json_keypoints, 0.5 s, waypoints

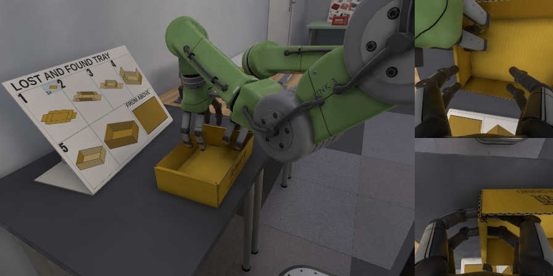R 391 -119 780, 26 1 -97, -4 100 0, 5, tips 18 -11 128, 18 10 128, -18 10 129, -18 -12 128. L 455 -59 837, 0 -21 -98, -4 98 -21, 90, tips 18 53 146, 18 -53 147, -18 -53 147, -18 53 147. Base. Camera 146 481 1169, 43 -76 -49, -88 -46 -5
{"right": {"points": [359.9, -120.2, 896.1, 391.4, -132.1, 780.2, 390.4, -106.7, 780.1], "thumb": [18.1, -10.8, 128.3], "index": [18.4, 10.5, 127.6], "middle": [-18.4, 9.6, 129.1], "ring": [-18.4, -11.6, 127.9]}, "left": {"points": [454.6, -34.3, 954.8, 453.2, -5.0, 826.0, 457.1, -112.8, 848.7], "thumb": [18.5, 53.0, 146.4], "index": [18.4, -53.2, 146.6], "middle": [-18.4, -52.9, 146.7], "ring": [-18.4, 53.3, 146.6]}, "base": [0.0, 0.0, 0.000]}

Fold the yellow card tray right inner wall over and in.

{"right": {"points": [360.1, -119.8, 895.0, 391.5, -129.1, 779.2, 390.7, -109.1, 779.1], "thumb": [18.2, -7.5, 127.2], "index": [18.4, 5.8, 125.3], "middle": [-18.4, 0.9, 124.6], "ring": [-18.4, -4.9, 125.2]}, "left": {"points": [454.3, -39.6, 948.0, 452.9, -10.2, 819.2, 456.9, -118.2, 841.9], "thumb": [18.5, 53.1, 146.4], "index": [18.4, -53.7, 146.2], "middle": [-18.4, -53.8, 146.3], "ring": [-18.4, 53.8, 146.1]}}
